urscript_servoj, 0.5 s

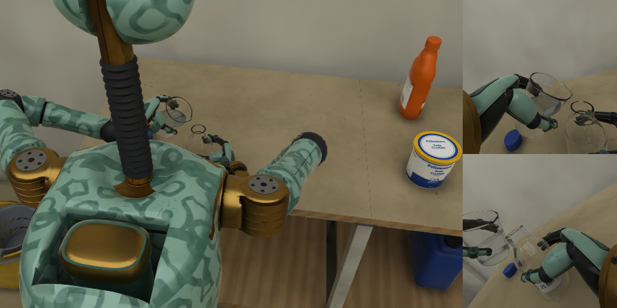R joints 78 23 39 92 -54 60 54, 452 -3 73, 25 95 -17, 97 -26 0, 61, tips 14 4 105, 19 77 105, 4 78 105. L joints 91 47 63 122 -5 53 -38, 468 66 150, 41 -56 -72, -91 -20 -36, 60, tips 12 -4 104, 19 -77 105, 5 -77 106. Torso joints 743. Camera -389 -198 892, 71 10 -70, 15 -99 2
servoj([1.3620, 0.4044, 0.6730, 1.5990, -0.9431, 1.0427, 0.9452]) # right
rq_move(63) # right
set_thumb([0.014, 0.004, 0.105]) # right
set_index([0.019, 0.077, 0.105]) # right
set_middle([0.004, 0.078, 0.105]) # right
servoj([1.5797, 0.8154, 1.1012, 2.1292, -0.0857, 0.9316, -0.6562]) # left
rq_move(65) # left
set_thumb([0.012, -0.004, 0.104]) # left
set_index([0.019, -0.077, 0.105]) # left
set_middle([0.005, -0.077, 0.106]) # left
set_torso([0.743])

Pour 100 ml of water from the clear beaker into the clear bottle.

servoj([1.3606, 0.4044, 0.6708, 1.5958, -0.9425, 1.0393, 0.9456]) # right
rq_move(109) # right
set_thumb([0.016, 0.056, 0.087]) # right
set_index([0.018, 0.043, 0.099]) # right
set_middle([0.004, 0.058, 0.102]) # right
servoj([1.6300, 0.7489, 1.0733, 2.1406, 0.0011, 1.0327, -0.7337]) # left
rq_move(116) # left
set_thumb([0.015, -0.037, 0.098]) # left
set_index([0.019, -0.062, 0.105]) # left
set_middle([0.005, -0.059, 0.102]) # left
